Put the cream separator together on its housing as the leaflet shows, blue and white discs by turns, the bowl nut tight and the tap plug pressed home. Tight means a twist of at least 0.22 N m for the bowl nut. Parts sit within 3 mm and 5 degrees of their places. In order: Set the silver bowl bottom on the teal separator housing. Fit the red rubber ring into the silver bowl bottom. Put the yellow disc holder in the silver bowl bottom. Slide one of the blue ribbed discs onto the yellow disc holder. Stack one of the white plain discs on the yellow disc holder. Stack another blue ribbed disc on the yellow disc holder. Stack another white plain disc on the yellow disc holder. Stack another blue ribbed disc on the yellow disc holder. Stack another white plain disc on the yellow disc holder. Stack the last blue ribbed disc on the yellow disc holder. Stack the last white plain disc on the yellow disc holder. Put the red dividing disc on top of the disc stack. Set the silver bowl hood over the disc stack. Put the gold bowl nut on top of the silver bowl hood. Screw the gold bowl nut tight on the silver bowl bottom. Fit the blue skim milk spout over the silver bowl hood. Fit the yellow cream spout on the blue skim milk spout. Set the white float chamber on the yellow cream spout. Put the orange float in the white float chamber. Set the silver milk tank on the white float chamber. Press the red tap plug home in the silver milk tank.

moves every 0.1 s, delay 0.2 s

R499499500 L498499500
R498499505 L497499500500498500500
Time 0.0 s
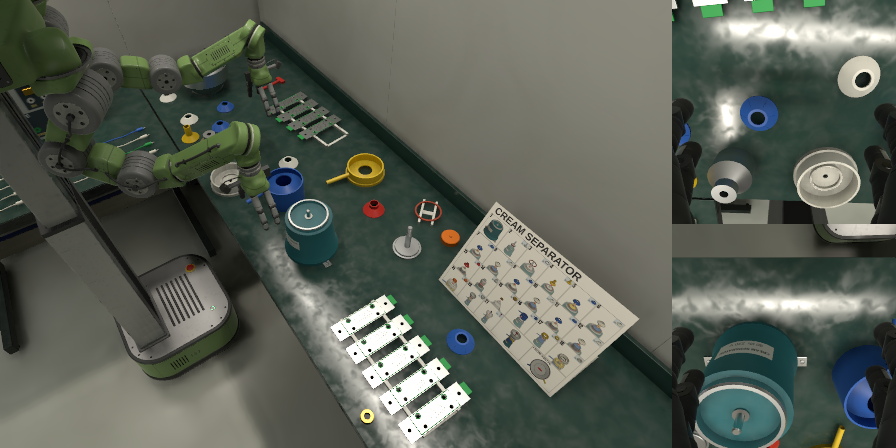C550 R442736460500600500444500583126t518426647i518574647m482574647r482426647e369698457 L431736591500600500556500417126t518574647i518426647m482426647r482574647e361689562

R496499513e498497502 L494499501500496500500
R494498521 L488499503500492500500
R493498528 L482499505500488500500
R491499533e497497504 L478500505500485500500
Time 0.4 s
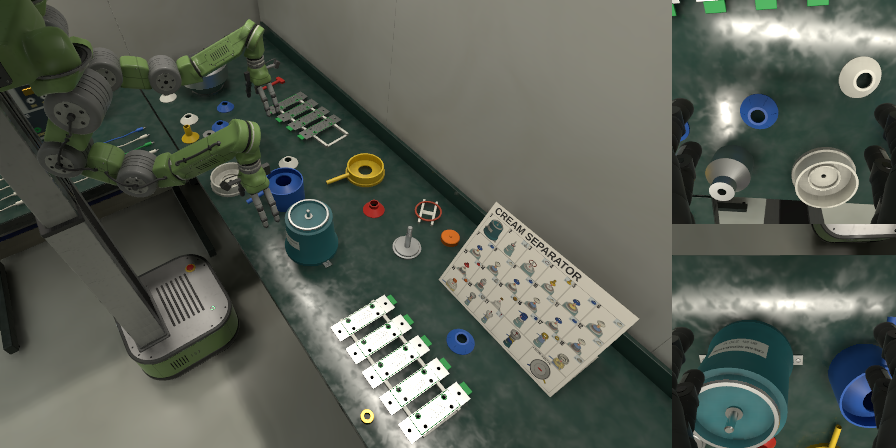C550 R441736463500600500444500583126t518426647i518574647m482574647r482426647e368698457 L430736591500600500560500420126t518574647i518426647m482426647r482574647e360689562

R491498535 L477499506500483500500e486513501
R491499534 L476499506500482500500
R492501533 L475501506500481500500
R493499533e502498506 L476499505500481500500
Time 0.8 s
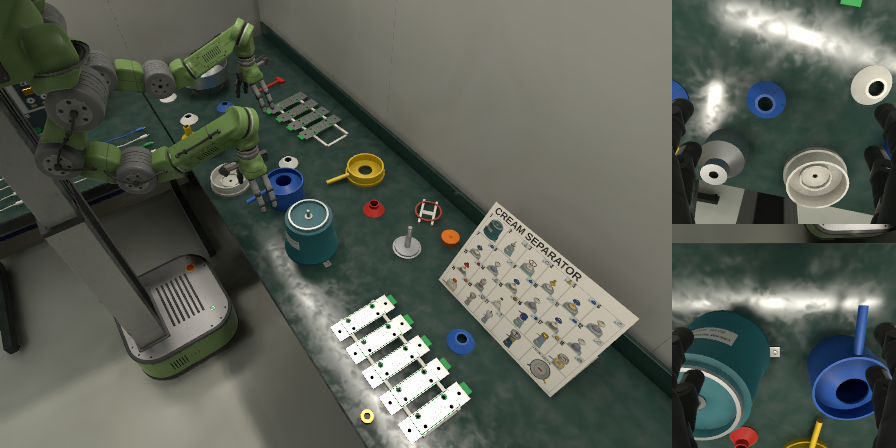C550 R438735477500600500444500583126t518426647i518574647m482574647r482426647e367696459 L421736594501600500576500435126t518574647i518426647m482426647r482574647e354693562

R492499534 L476501504500481501500
R492499534 L476500505500481501500e484501499
R492500533 L476501505499481501500
R492499533e505498508 L477500506499482500500e484500499
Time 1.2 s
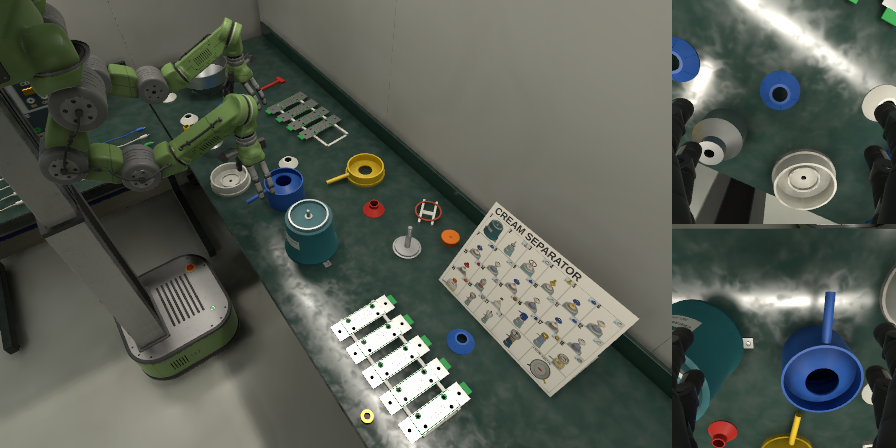C550 R435735491500600499444500583126t518426647i518574647m482574647r482426647e368697461 L411736596501600501591500458126t518574647i518426647m482426647r482574647e347698562

R491500533 L476501506500482500500
R492498532 L476499506500482501500e484499498
R492499531 L476500505500481501500
R494498528 L476499505500481500500
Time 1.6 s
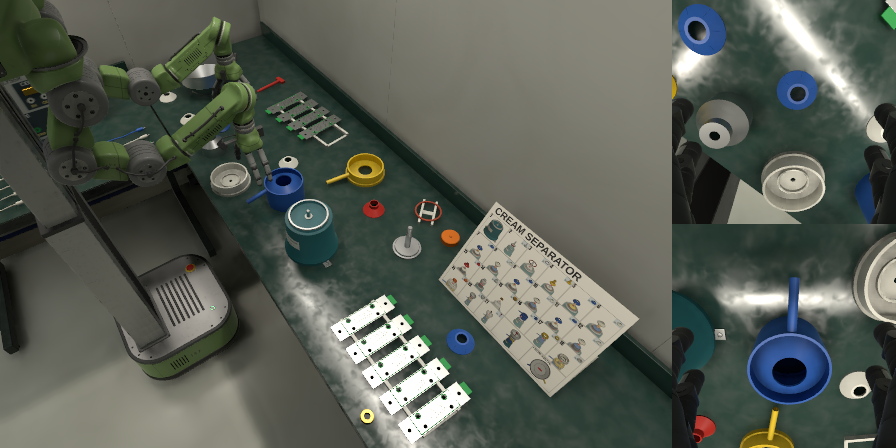C550 R432736505500600499444500583126t518426647i518574647m482574647r482426647e370696465 L402736598501600500599499483126t518574647i518426647m482426647r482574647e340699561

R494499522 L476501505500481500500
R496498514 L476499506500482501500
L476500505500482501500
L476499505500482500500
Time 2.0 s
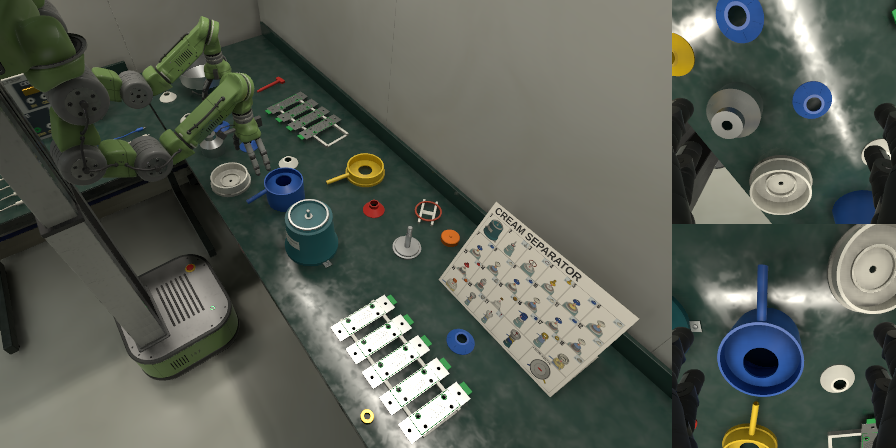C550 R430735516500600500444500583126t518426647i518574647m482574647r482426647e372696469 L392736600501600500599499511126t518574647i518426647m482426647r482574647e333701560

L476500505500481500500
L476500505500481501500
L475500506500481501500
L475500505500482500500
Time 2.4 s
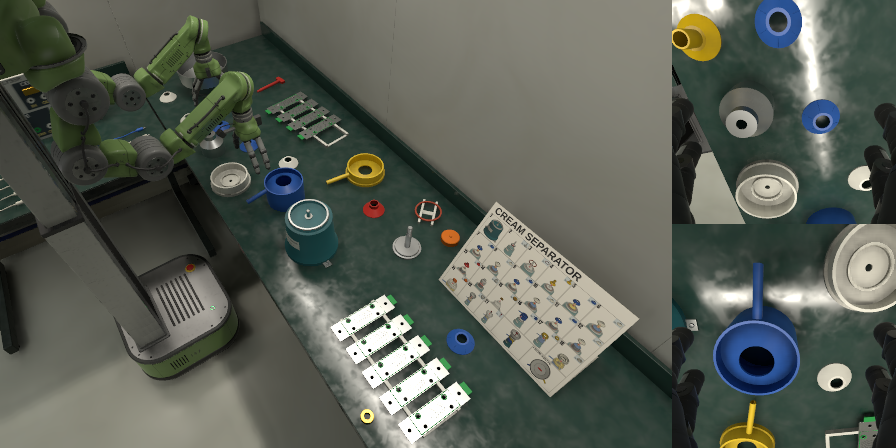C550 R430735516500600500444500583126t518426647i518574647m482574647r482426647e373696470 L382736603501600500593499537126t518574647i518426647m482426647r482574647e326702558

L476500505500482500500
L476500505499482501500
L476500505500481501500
L478500504500483500500
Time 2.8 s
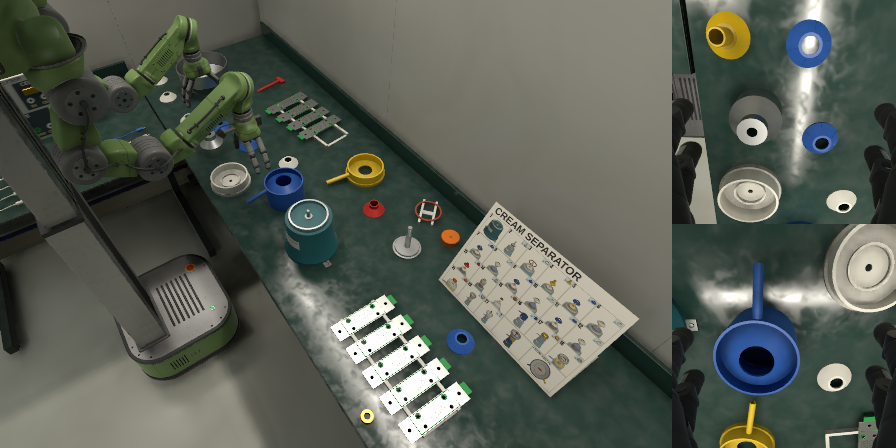C550 R430735516500600500444500583126t518426647i518574647m482574647r482426647e373696470 L372736605501600501580499560126t518574647i518426647m482426647r482574647e320703556

L480500504500485500500
L485499503500488501500
L489500502500492501500
L494499501500495500500
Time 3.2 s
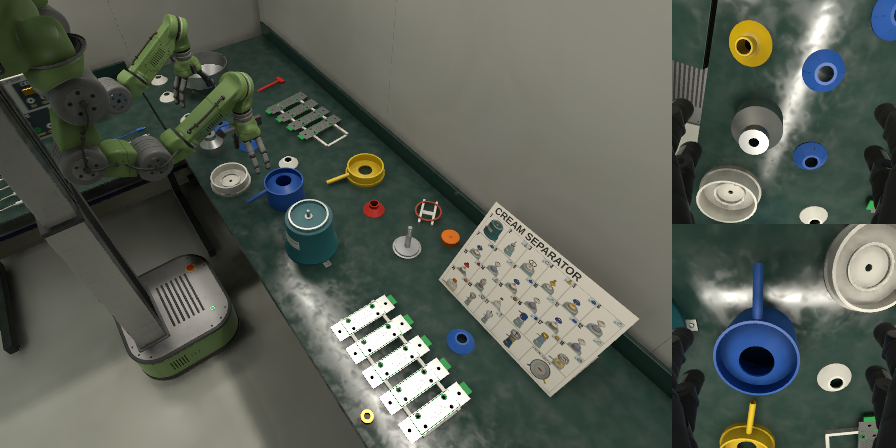C550 R430735516500600500444500583126t518426647i518574647m482574647r482426647e373696470 L364737607501600500563499577126t518574647i518426647m482426647r482574647e316702554

L497500500
hold
hold
hold
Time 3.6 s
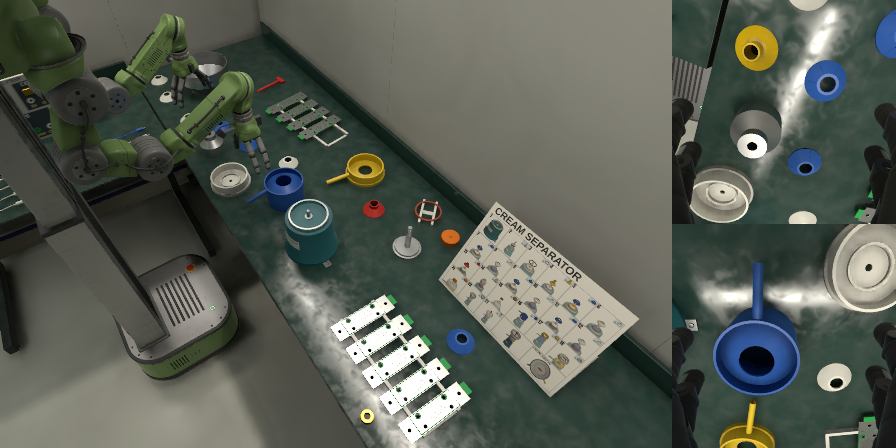C550 R430735516500600500444500583126t518426647i518574647m482574647r482426647e373696470 L362737608501600500558500581126t518574647i518426647m482426647r482574647e314702554

hold
hold
R499499499 L499499498
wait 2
L499499499
B501498500
B504493500
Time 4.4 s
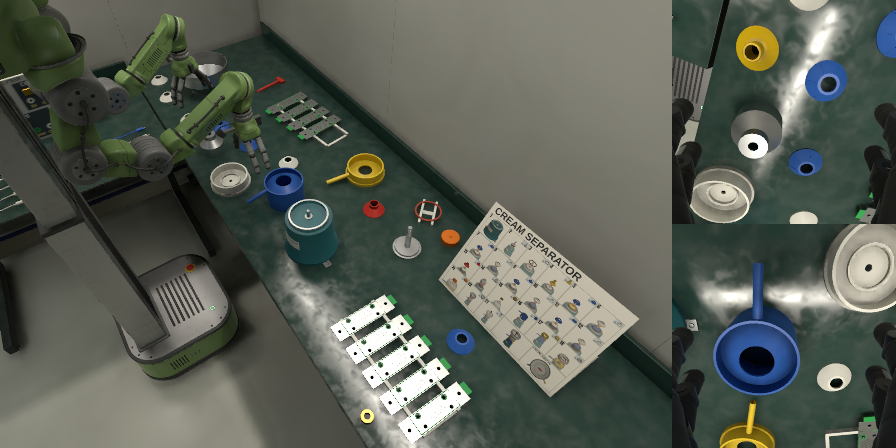C550 R429735516500600500444500583126t518426647i518574647m482574647r482426647e373696470 L361736607500600500558500581126t518574647i518426647m482426647r482574647e314702553

B508486500
B513479500
B517472500
B521466500
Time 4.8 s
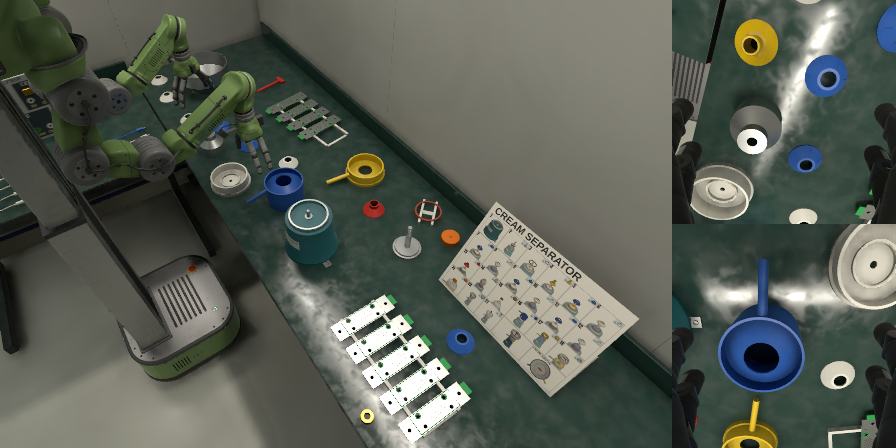C550 R432735515500600500444500583126t518426647i518574647m482574647r482426647e376696468 L364737606501600500558500581126t518574647i518426647m482426647r482574647e317702552

B525460499
B528454499
B530449500
B533446500
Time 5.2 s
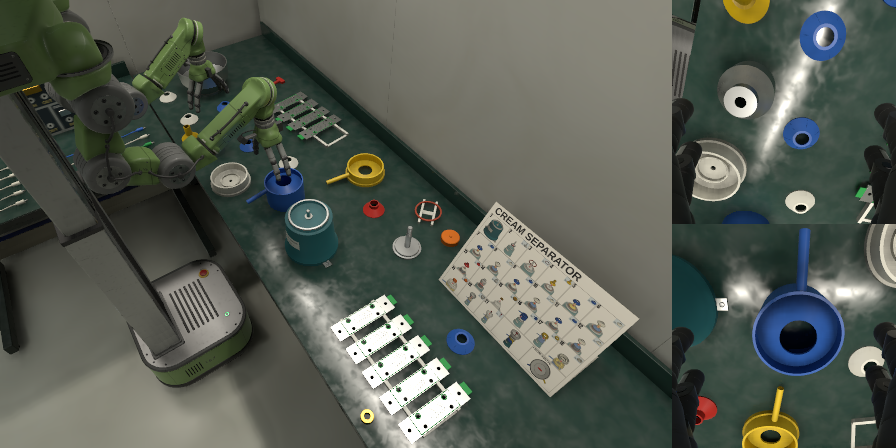C550 R449735507500600500444500583126t518426647i518574647m482574647r482426647e390696462 L381736598500600500558500581126t518574647i518426647m482426647r482574647e332702546

B535442500
B537439499
B538437499
B539437499
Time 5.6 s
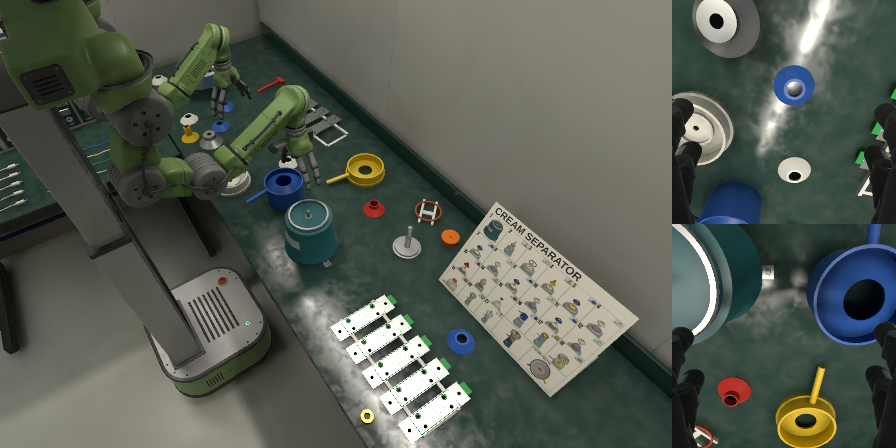C550 R473735496500600500444500583126t518426647i518574647m482574647r482426647e414696451 L405736587501600500558500581126t518574647i518426647m482426647r482574647e355702535

B538436500
R498499499 B538436500
B537438500
B536441499
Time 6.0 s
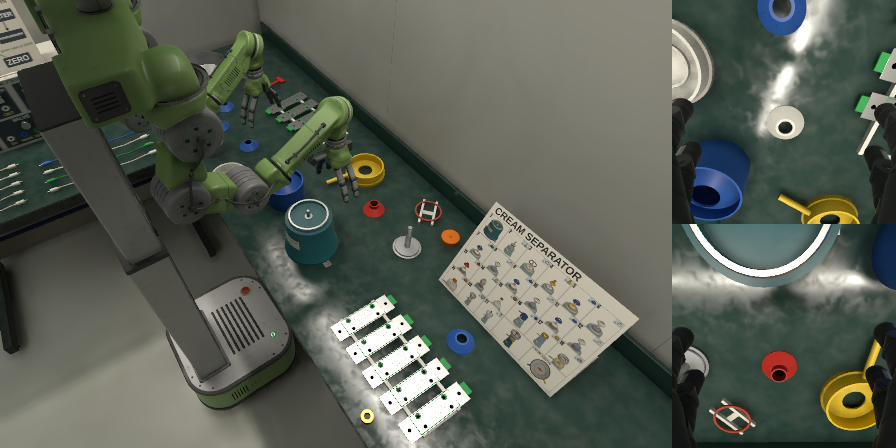C550 R502735483500600500444500583126t518426647i518574647m482574647r482426647e441696438 L434737574500600500559500581126t518574647i518426647m482426647r482574647e383702522

B535443499
B533447500
B530452500
B526457500
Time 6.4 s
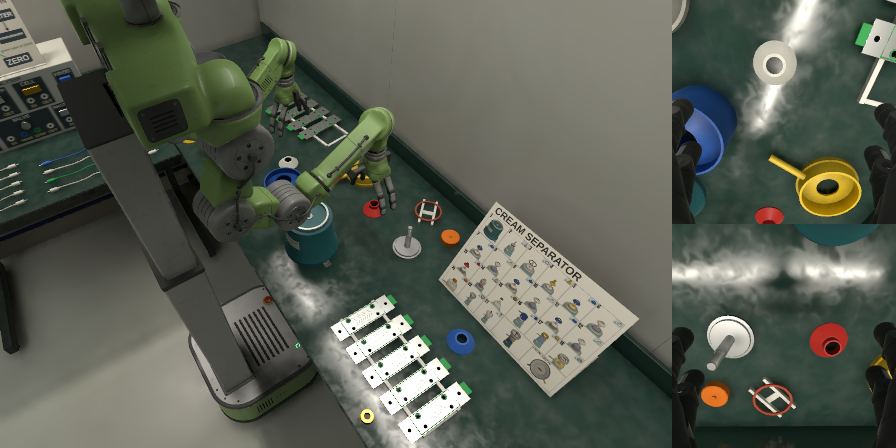C550 R528735470500600500444500583126t518426647i518574647m482574647r482426647e468696426 L460736562500600500559500581126t518574647i518426647m482426647r482574647e410702509

B523462499
B519468500
B515474500
B511481500
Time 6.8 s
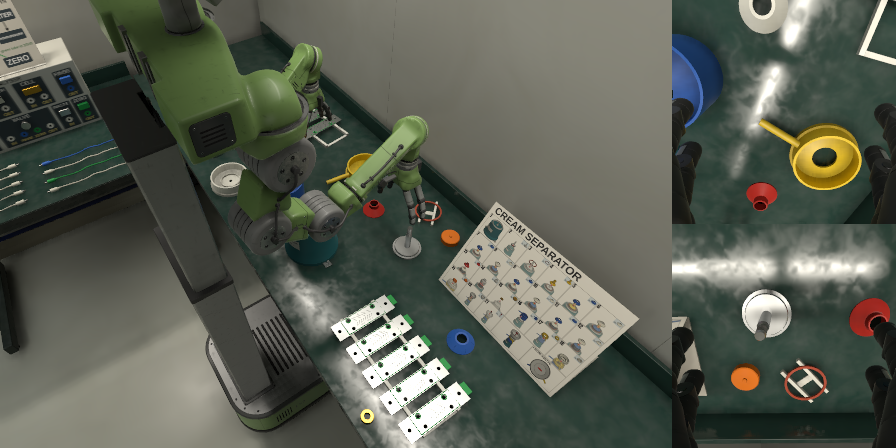C550 R547735462499600500444499583126t518426647i518574647m482574647r482426647e487696416 L479736553500600500559500581126t518574647i518426647m482426647r482574647e429702500

B507489500
hold
hold
hold
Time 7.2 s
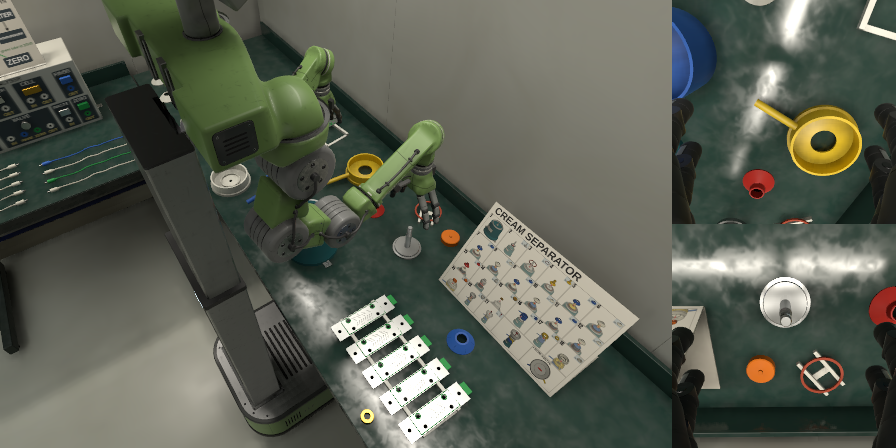C550 R554735458499600500444499583126t518426647i518574647m482574647r482426647e496696412 L487736550500600500559500581126t518574647i518426647m482426647r482574647e438702496

hold
hold
hold
hold
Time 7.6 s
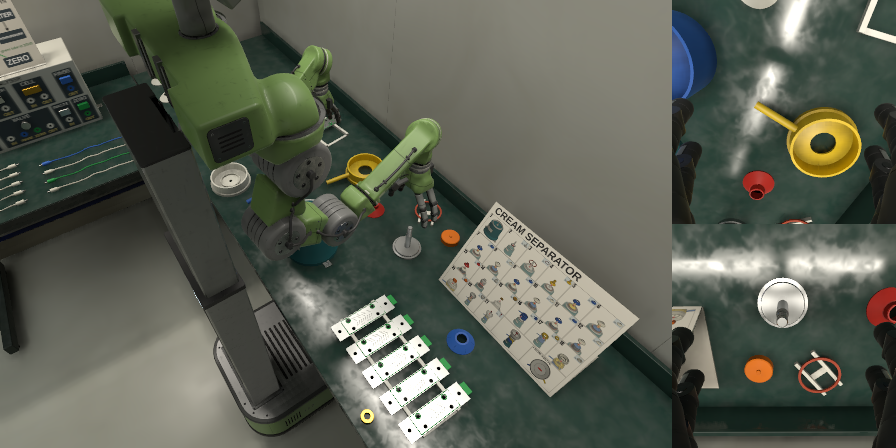C550 R553735459500600500444500583126t518426647i518574647m482574647r482426647e496696412 L485736550501600500559500581126t518574647i518426647m482426647r482574647e438702496

hold
hold
hold
hold
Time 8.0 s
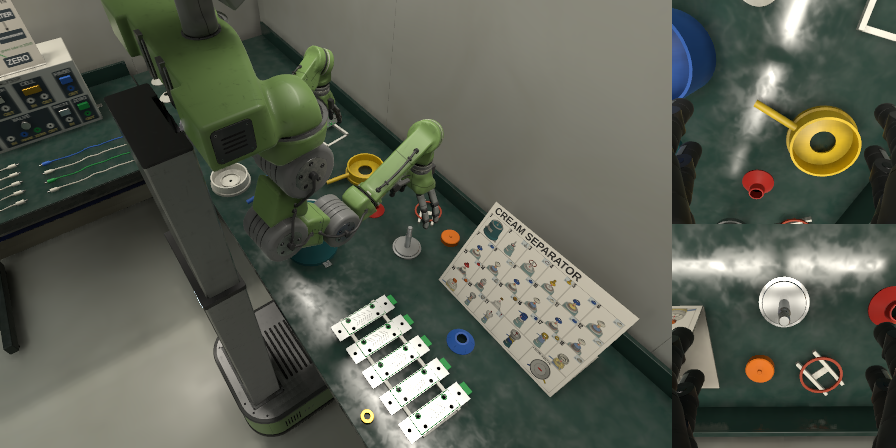C550 R554735459500600500444500583126t518426647i518574647m482574647r482426647e496696412 L486736550500600500559500581126t518574647i518426647m482426647r482574647e438702496

hold
hold
hold
hold
R500506500t500503500i500497500m500497500r500503500
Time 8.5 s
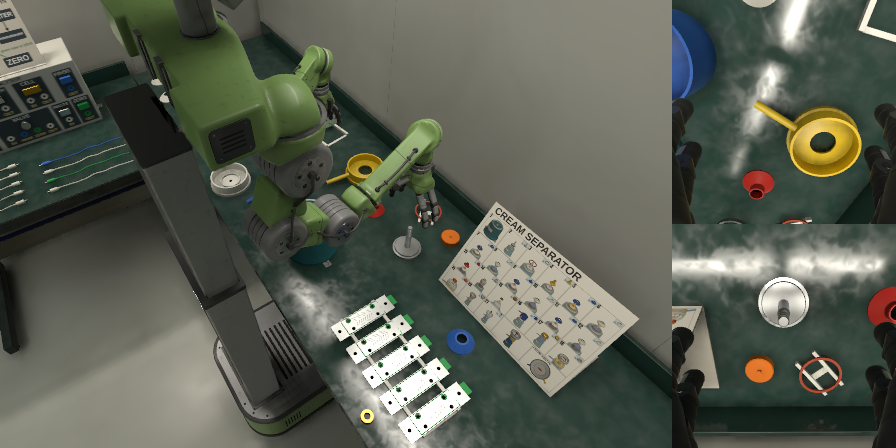C550 R553735459500600500444500583126t518426647i518574647m482574647r482426647e496696412 L486736550500600500559500581126t518574647i518426647m482426647r482574647e438702496

R501513501t500509500i500491500m500491500r500509500
R502519501t500512500i500488500m500488500r500512500
R504522501t500510500i500489500m500489500r500511500
R504524500t500507500i500489500m500489500r500511500
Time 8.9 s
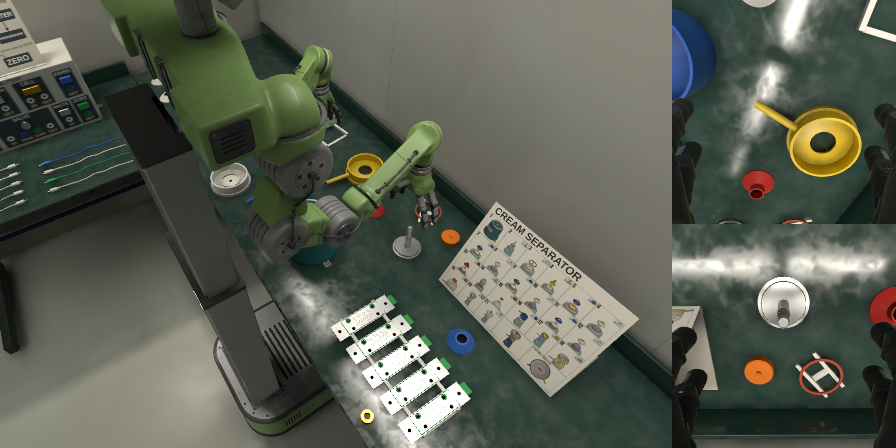C550 R554738459500600500444500583123t518430647i518569647m482569647r482431647e497698413 L486736550500600500559500581126t518574647i518426647m482426647r482574647e438702496

R504523500t500505500i500489500m500489500r500511500
R503519500t500505500i500489500m500489500r500511500
R502514500t500506500i500489500m500489500r500511500
R501508500t500508500i500489500m500489500r500511500
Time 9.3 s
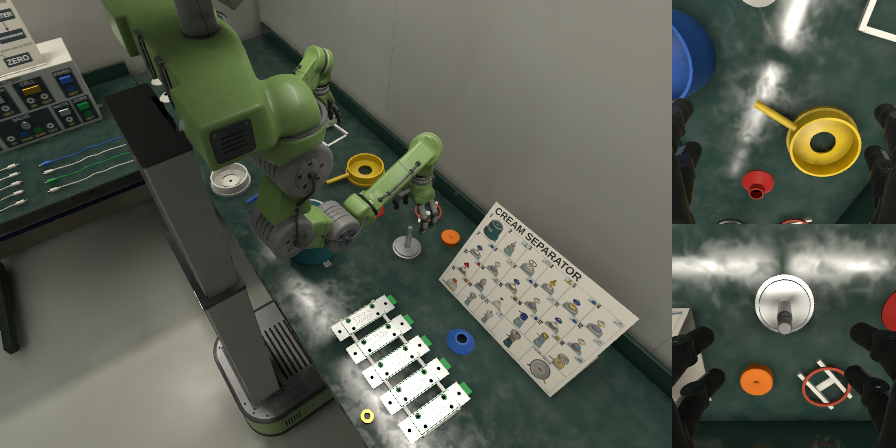C550 R556748460499600500444500583097t518442647i518555647m482555647r482445647e497703413 L486736550500600500559500581126t518574647i518426647m482426647r482574647e438702496

Rt500508500i500489500m500489500r500511500
Rt500509500i500489500m500489500r500511500
Rt500509500i500489500m500489500r500511500
Rt500509500i500495500m500495500r500505500
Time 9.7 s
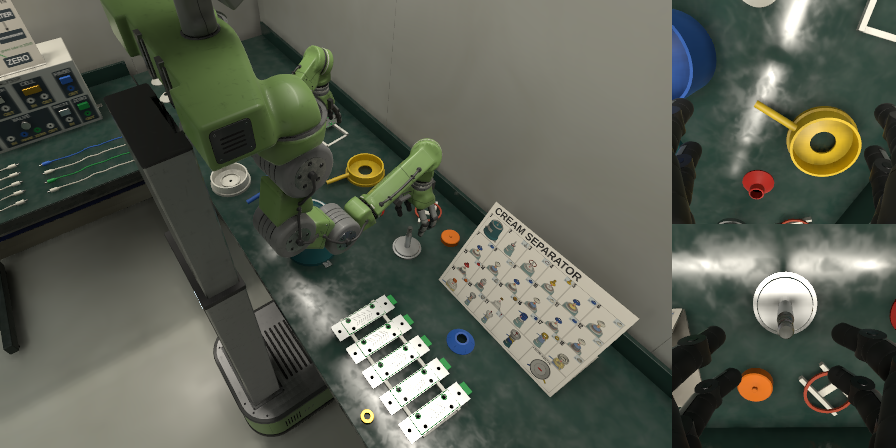C550 R556752460499600500444500583074t518451647i518541647m482541647r482459647e497704413 L486736550500600500559500581126t518574647i518426647m482426647r482574647e438702496

Rt500510500i500496500m500496500r500504500
Rt500501499i500496499m500496499r500504499
Rt500509498i500484496m500484496r500516496
R500502500500499500500t500504500i500499500m500499500r500501500
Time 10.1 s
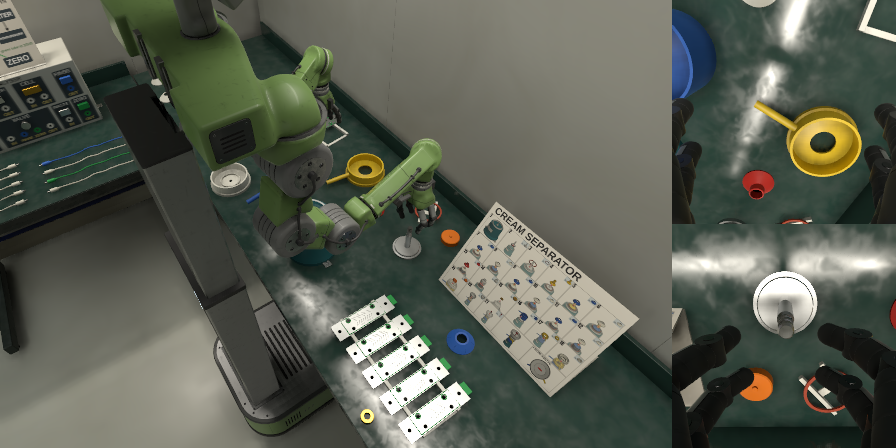C550 R556752460500600500444500583054t518463647i518532647m482532647r482468647e497704413 L486736550500600500559500581126t518574647i518426647m482426647r482574647e438702496

R502508502t500504501
R504514504t500501501
R505518504
R504520502
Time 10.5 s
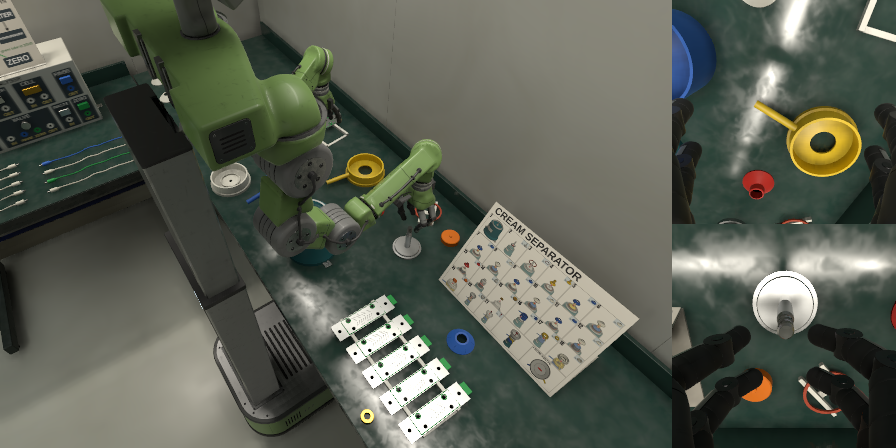C550 R557753460500600500444500583043t518468647i518527646m482527646r482473646e498705413 L486736550500600500559500581126t518574647i518426647m482426647r482574647e438702496

R501520501i500501500m500501500r500499500
R499519500
R498520499
R499519498
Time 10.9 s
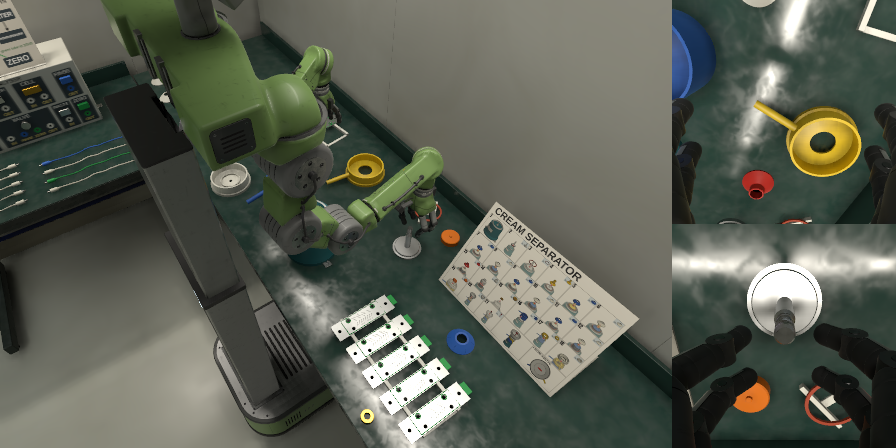C550 R559761462499600500444500583045t518469647i518530647m482530647r482470647e499707414 L486736550500600500559500581126t518574647i518426647m482426647r482574647e438702496

R500517499
R500514500
R499508500
hold
